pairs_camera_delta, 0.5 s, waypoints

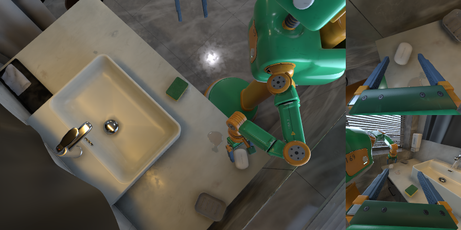R 71 -353 885, 15 99 -1, -99 15 0, 80. L 277 155 1010, 28 58 76, -84 53 -10, 80. Camera 1109, -1 -19 -98

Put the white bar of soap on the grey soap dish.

R: position x=+0 y=+0 z=+0 rotation rx=+0.0 ry=+0.0 rz=+0.0 | L: position x=+5 y=+5 z=+10 rotation rx=+0.9 ry=+0.2 rz=-0.8
